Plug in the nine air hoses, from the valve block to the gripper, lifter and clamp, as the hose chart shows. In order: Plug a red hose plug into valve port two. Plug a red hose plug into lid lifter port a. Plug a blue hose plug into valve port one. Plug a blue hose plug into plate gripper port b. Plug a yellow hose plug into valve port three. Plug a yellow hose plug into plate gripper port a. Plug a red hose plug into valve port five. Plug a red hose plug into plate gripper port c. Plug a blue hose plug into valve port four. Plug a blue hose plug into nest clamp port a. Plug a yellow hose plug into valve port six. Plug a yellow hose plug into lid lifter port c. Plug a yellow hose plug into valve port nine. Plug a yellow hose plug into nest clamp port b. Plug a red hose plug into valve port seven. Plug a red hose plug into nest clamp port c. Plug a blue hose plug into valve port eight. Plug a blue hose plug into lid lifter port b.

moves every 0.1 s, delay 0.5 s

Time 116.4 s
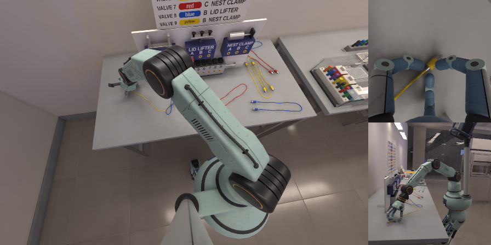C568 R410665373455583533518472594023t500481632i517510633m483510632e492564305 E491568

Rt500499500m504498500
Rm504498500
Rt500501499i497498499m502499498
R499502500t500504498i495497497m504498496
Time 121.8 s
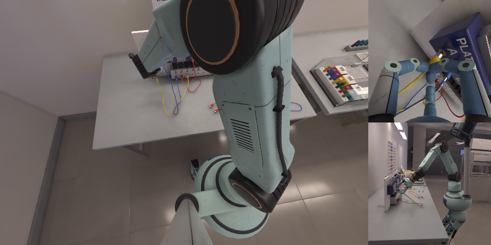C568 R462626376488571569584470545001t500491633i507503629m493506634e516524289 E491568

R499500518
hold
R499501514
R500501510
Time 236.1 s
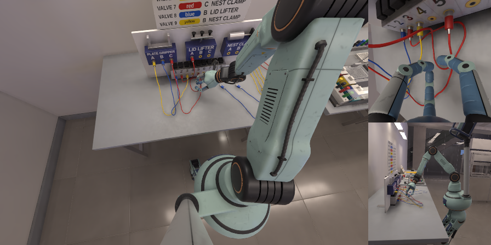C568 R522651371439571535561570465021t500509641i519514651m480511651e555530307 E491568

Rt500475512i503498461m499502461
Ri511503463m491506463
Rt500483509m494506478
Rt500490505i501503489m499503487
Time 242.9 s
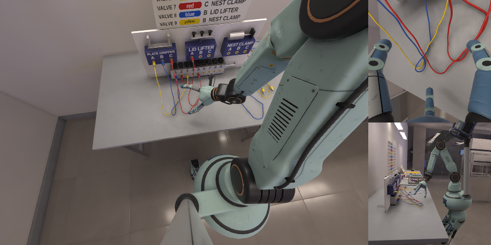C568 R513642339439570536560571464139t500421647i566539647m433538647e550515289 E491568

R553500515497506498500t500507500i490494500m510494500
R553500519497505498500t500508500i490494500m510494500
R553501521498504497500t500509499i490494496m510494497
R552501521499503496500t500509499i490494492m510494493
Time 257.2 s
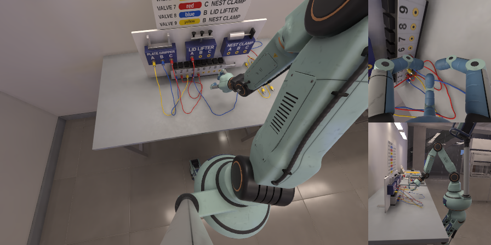C568 R553644367480573566490565425024t500480633i517510633m483510632e558519293 E491568

R520514504498503496500
R512513504
R506508503
R502504501500500499500
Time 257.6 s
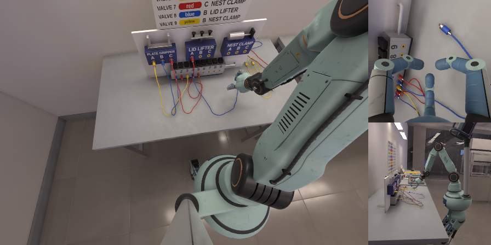C568 R577644364495577563495563423024t500480633i517510633m483510632e564517290 E491568

hold
hold
hold
R501509508500502500500
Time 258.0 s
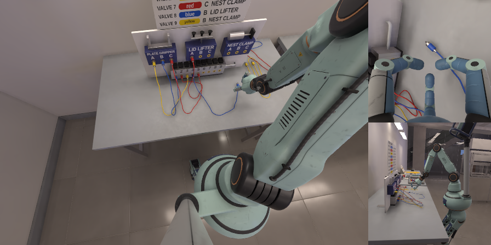C568 R587649365502579561495561421024t500480633i517510633m483510632e568521294 E491568

R502518516501503500500
R503522519501503499500
R503521517500503499500
R502516511500502500500
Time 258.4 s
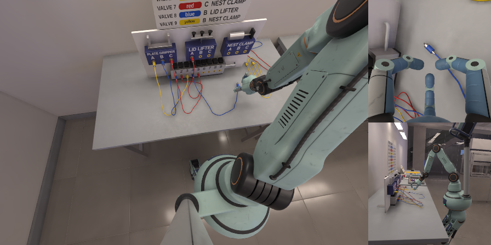C568 R588650365503579561496561421024t500480633i517510633m483510632e568521296 E491568

R501512506
R500508504
R500505502
R500502501
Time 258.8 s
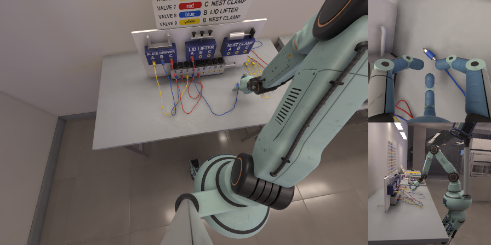C568 R589656371505579561493562422024t500480633i517510633m483510632e570527302 E491568

hold
hold
R500501499
R501502499500499500500
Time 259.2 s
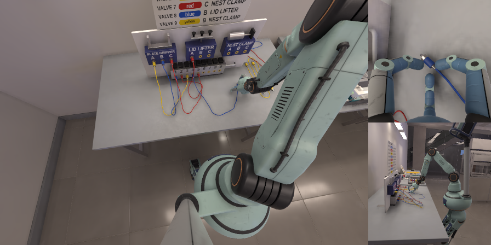C568 R589662375506579561492561422024t500480633i517510633m483510632e571532307 E491568

R501504499
R500506500
R500507500
R500505500
Rt500505500i496499501m504499501
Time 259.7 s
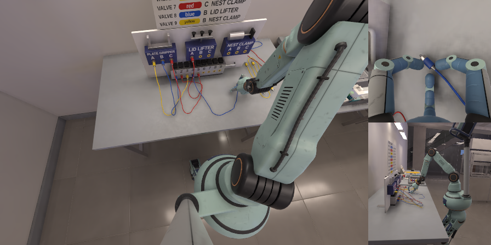C568 R589663375506579561492562422024t500480633i517510633m483510632e571533308 E491568

R500503501i496500501
R500502501t500505500i495500501
Rt500500499i495499500m505499500
Rt500499500i495499500m505498500
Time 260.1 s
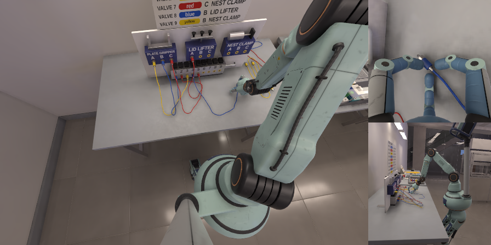C568 R590665375506579561493562422023t500480633i517508632m483508632e572534309 E491568

Ri495498500
Ri495499500m504498500
Ri495498500m501501500
Rt500502499i498500498m502500498
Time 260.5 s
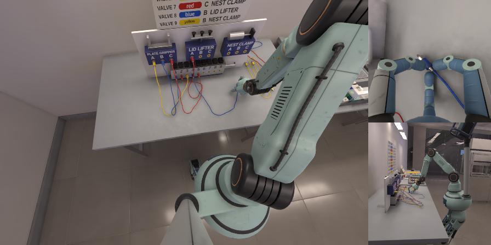C568 R590665375506579561493562422015t500484633i514507633m486507633e572534309 E491568

Rt500504497i496499496m505498496
R500502500t500505498i495498496m506498497
hold
R501502500
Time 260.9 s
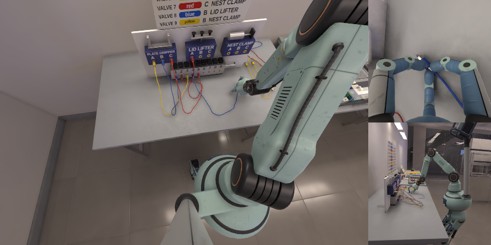C568 R590665375506579561493562422010t500483633i509504633m490505633e572534309 E491568

hold
hold
hold
R500497500
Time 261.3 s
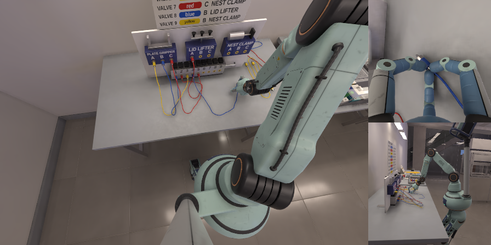C568 R589665375506579562493562422008t500485631i509504632m490505632e572534309 E491568

R500493501
R500489501t500502499i494498496m506497496
R500487500t500503499m507497496
R498483500501499500500i493497495m508497495
R496480500501498500500t500503499i492497495m508496495
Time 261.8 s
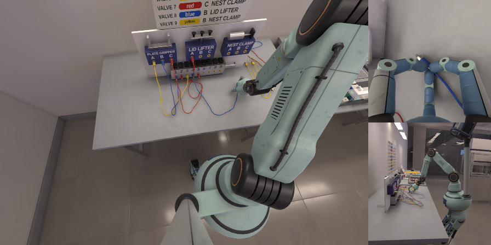C568 R590665375506579562493562422007t500486631i508504632m490505632e572534309 E491568

R493474501502497500500t500503499i491496494m509496494
R489468501504495500500t500503499i490497494m510497494
R482462499505493500500t500503499i489497493m510497493
R477459497506492500500t500503499i488497493m511497493
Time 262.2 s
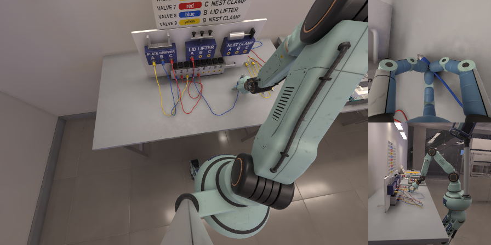C568 R589661375506579561493562422006t500487631i509504633m491504633e571531306 E491568

R474459496506490501500t500504498i488496492m512496492
R473462498506490501500i486495491m513495491
R475470507505491501500t500505497i485495490m514495490
R479480518503493500500t500506497i485494489m515495489
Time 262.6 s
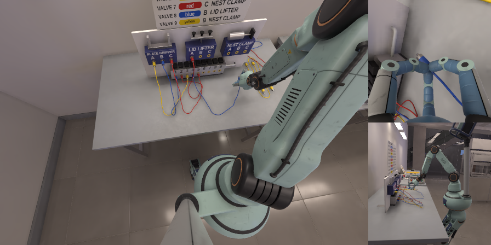C568 R586649375503576565497565424002t500490630i508502632m491502632e568524299 E491568

R485491524502496500500
R492499523
R495502518t500506496i484494488m515494488
R497501512
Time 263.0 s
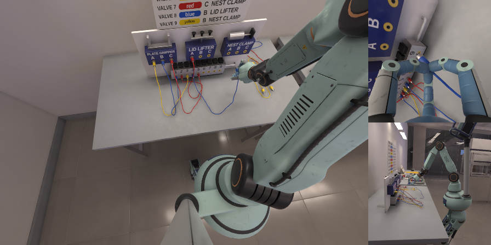C568 R575631374494570571506571430002t500491630i508502633m491502633e561514286 E491568

R499500506
R500500502
hold
R500500500500499500500
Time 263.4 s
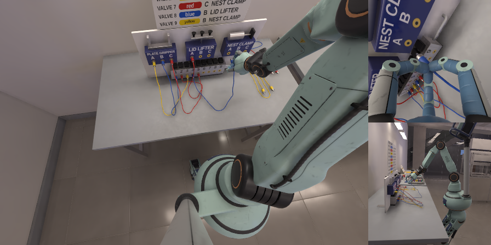C568 R568626383489568573511573433001t500491630i508502633m491502633e559515286 E491568

hold
hold
R499499503500502500500
R499499505500503500500
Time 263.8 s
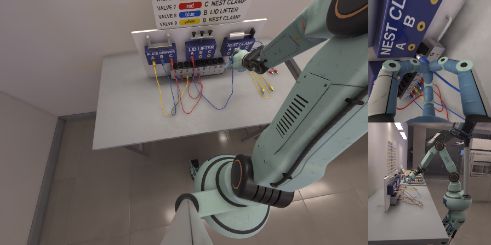C568 R567626386489568573511574433001t500491630i508502633m491502633e559516289 E491568

R499499506501503500500
R499498506
R499499506500501500500
R499500506
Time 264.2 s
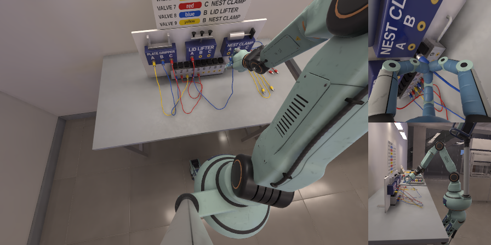C568 R567626386488568573511574433001t500491630i508502633m491502633e560516289 E491568

R499500506
R499500506
R499500506
R499500506
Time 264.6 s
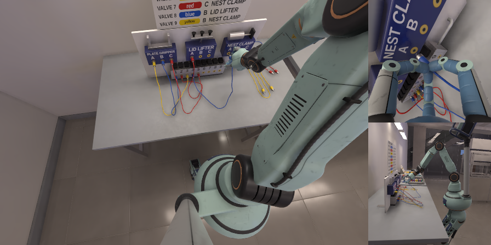C568 R567626389491567574509574433001t500491630i508502633m491502633e559516289 E491568

R499499508
R498499510
R498499511
R498500512
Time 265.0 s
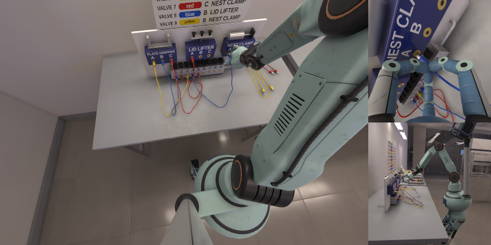C568 R566626391491567573508574433001t500491630i508502633m491502633e559517291 E491568

R498500513
R498500511
Rm516492489
R499501509
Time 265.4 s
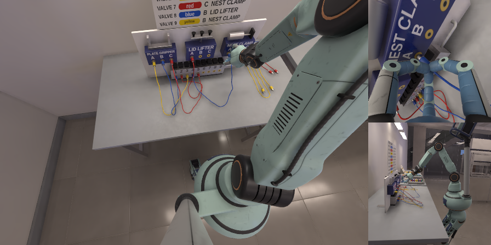C568 R566626393491568573508574433001t500492630i508503633m491503633e558518293 E491568

R499501506
R500501502
R501501498
R501501496
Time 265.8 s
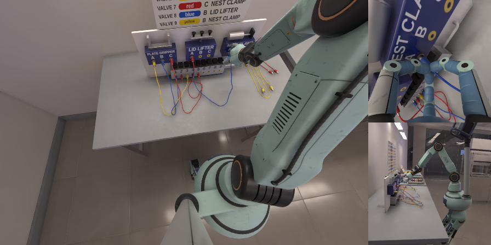C568 R566625395491568573508574433001t500493629i508504633m491504633e558518294 E491568

hold
Rt500506496
hold
hold
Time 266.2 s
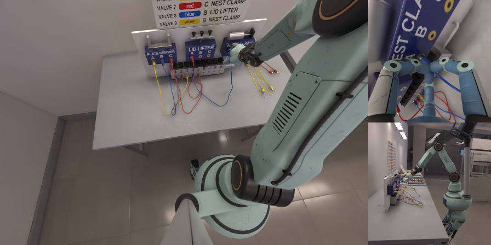C568 R566625394491567573508574433001t500493630i508503633m491504633e558518293 E491568

Rt500505496i486495489m514495489
Rt500499499i495500494m505500494
Rt500491502i505506498m495506498
Rt500489503i509508499m491508499
Rt500491502i511509500m490509500
Rt500495501i507505501m493505501
